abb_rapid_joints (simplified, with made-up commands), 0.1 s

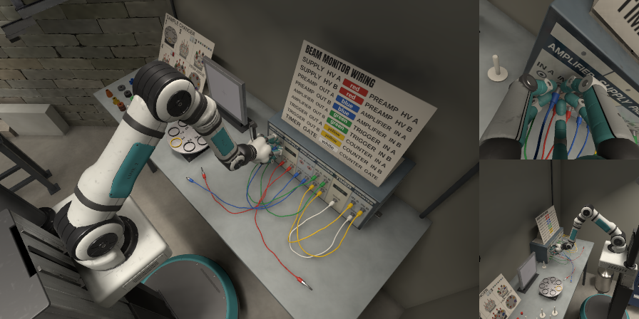R joints -2 47 118 3 -43 107, 697 20 154, 84 0 -54, -17 -95 -26, 21, tips 0 -20 145, 17 -6 144, 10 14 145, -9 17 145, -18 -8 145. Torso joints 844. Base. Camera 186 -435 1064, 34 46 -82, 74 -67 -7
MoveAbsJ [-2.5,47.1,118.3,3.0,-42.8,107.1], v10, fine, tool0;
g_MoveTo 21.3;
Set_thumb [0.0,-19.5,145.4];
Set_index [16.5,-5.6,144.5];
Set_middle [10.0,13.8,144.7];
Set_ring [-8.6,17.3,145.2];
Set_little [-17.7,-8.5,145.3];
Set_torso [843.9];
Set_base [0.0,0.0,0.0];

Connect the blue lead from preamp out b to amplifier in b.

MoveAbsJ [-2.6,51.6,119.2,2.7,-56.8,107.7], v200, fine, tool0;
g_MoveTo 38.4;
Set_thumb [0.0,-26.3,146.8];
Set_index [25.3,-7.7,147.2];
Set_middle [15.8,21.3,146.7];
Set_ring [-18.6,23.3,147.2];
Set_little [-28.7,-8.5,147.3];
Set_base [-0.2,0.0,0.0];
